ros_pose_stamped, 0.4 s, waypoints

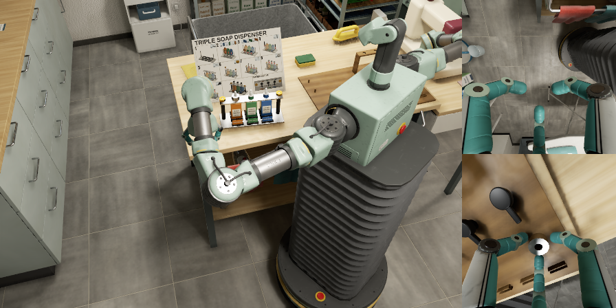R 141 -688 25, 0 0 -100, -100 2 0, 44, tips 0 -29 147, 26 15 147, -26 15 147. L 321 458 315, 0 0 -100, 0 -100 0, 44, tips 0 30 132, 26 -15 133, -26 -15 133. Base. Camera -389 962 1231, 51 -44 -74, -69 -73 -4
right_pose: {position: {x: 0.1414, y: -0.6878, z: 0.0249}, orientation: {x: -0.699, y: 0.715, z: 0.001, w: 0.000}}
right_gripper: {position: 0.0435}
right_thumb: {thumb_x: 0.0000, thumb_y: -0.0293, thumb_z: 0.1467}
right_index: {index_x: 0.0258, index_y: 0.0146, index_z: 0.1466}
right_middle: {middle_x: -0.0261, middle_y: 0.0155, middle_z: 0.1466}
left_pose: {position: {x: 0.3205, y: 0.4582, z: 0.3151}, orientation: {x: 1.000, y: -0.002, z: 0.000, w: 0.001}}
left_gripper: {position: 0.0440}
left_thumb: {thumb_x: 0.0000, thumb_y: 0.0300, thumb_z: 0.1323}
left_index: {index_x: 0.0261, index_y: -0.0147, index_z: 0.1326}
left_middle: {middle_x: -0.0263, middle_y: -0.0146, middle_z: 0.1328}
base: {forward: 0.0000, left: 0.0000, turn_left: 0.000}

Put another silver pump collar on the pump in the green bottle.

right_pose: {position: {x: 0.1410, y: -0.6880, z: 0.0246}, orientation: {x: -0.699, y: 0.715, z: 0.001, w: 0.001}}
right_gripper: {position: 0.0134}
right_thumb: {thumb_x: 0.0000, thumb_y: -0.0122, thumb_z: 0.1430}
right_index: {index_x: 0.0073, index_y: 0.0044, index_z: 0.1410}
right_middle: {middle_x: -0.0082, middle_y: 0.0051, middle_z: 0.1409}
left_gripper: {position: 0.0437}
left_thumb: {thumb_x: 0.0000, thumb_y: 0.0295, thumb_z: 0.1323}
left_index: {index_x: 0.0262, index_y: -0.0148, index_z: 0.1325}
base: {forward: 0.0000, left: -0.0001, turn_left: 0.000}
